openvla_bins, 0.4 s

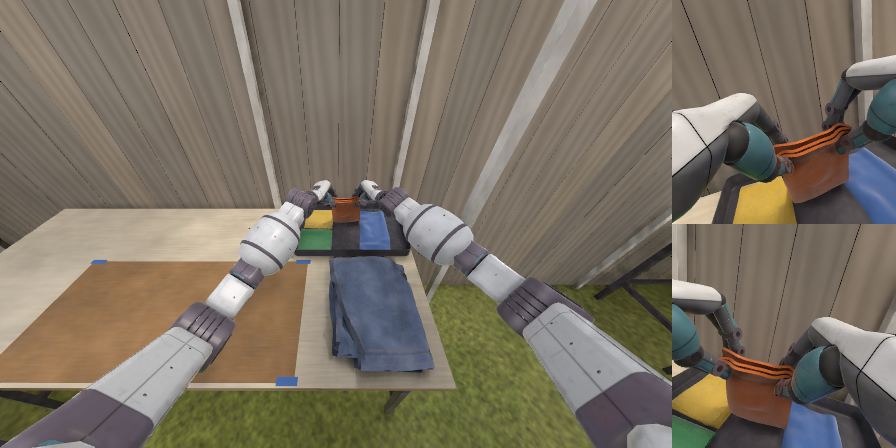R 89 -96 972, -39 37 84, 0 -91 40, 4, tips 21 49 154, 30 73 156, 6 75 154. L -11 -95 972, 39 37 84, 0 91 -40, 3, tips 20 -48 154, 30 -71 156, 6 -71 155. Base. Head 0 42. Camera 1548, 0 -74 -67

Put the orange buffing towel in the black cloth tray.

129 148 127 126 128 128 0 128 128 128 128 128 128 128 128 128 129 148 126 125 128 128 0 128 128 128 128 128 128 128 128 128 128 128 128 128 128
